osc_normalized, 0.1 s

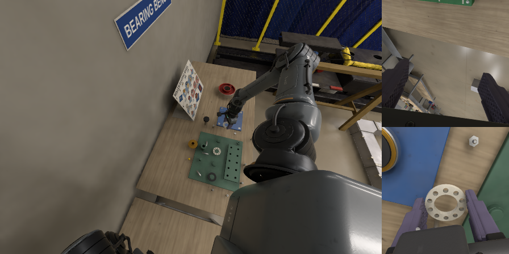R 139 -619 946, 0 1 -100, -59 81 0, 54. L 200 188 1239, -53 37 -76, -15 -93 -35, 94. Base. Head -66 60. Camera 187 -61 1764, 20 -45 -87, -91 -41 0

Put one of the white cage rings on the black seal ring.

[-0.013, -0.148, 0.006, 0.000, 0.000, 0.000, 0.05, 0.000, 0.000, 0.000, 0.000, 0.000, 0.000, -1.00, 0.000, 0.000, 0.000, 0.000, 0.000]
